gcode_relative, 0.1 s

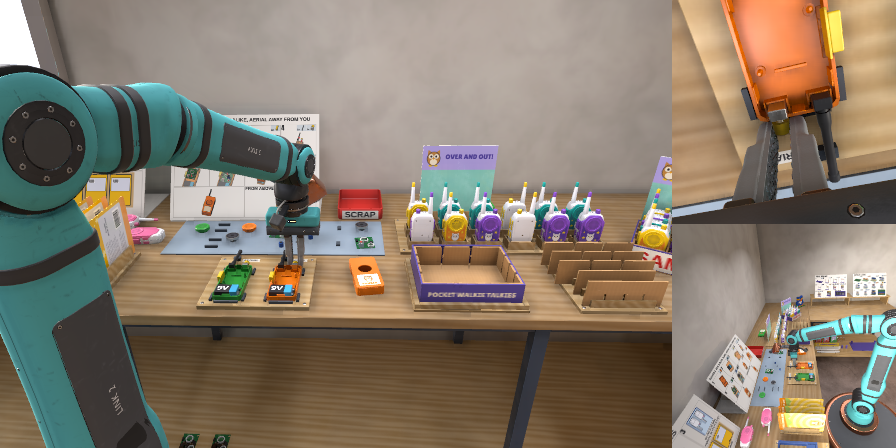R 463 297 24, -1 0 -100, -83 56 1, 11. Base. Camera 97 -479 523, 47 77 -43, 85 -53 -2

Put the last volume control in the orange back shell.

G91 G1 X0.3 Y0.0 Z0.6 A-0.2 B0.2 C0.0 S25.2
